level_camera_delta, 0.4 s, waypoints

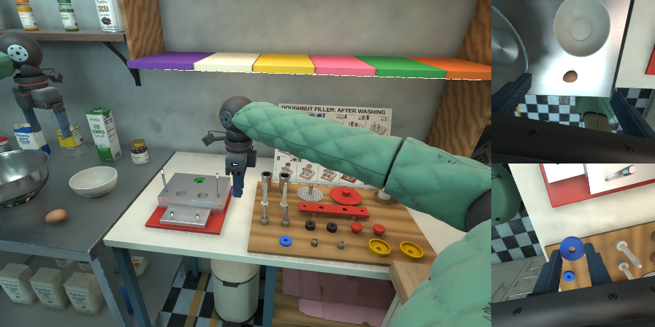R -16 403 581, 0 100 -1, 14 1 99, 32. L -555 281 690, 0 100 0, 95 0 -32, 110. Base. Camera 551, 0 49 87, 100 -1 0

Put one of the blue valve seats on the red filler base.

R426468559501500500492 L500500500500500500500 B500500500
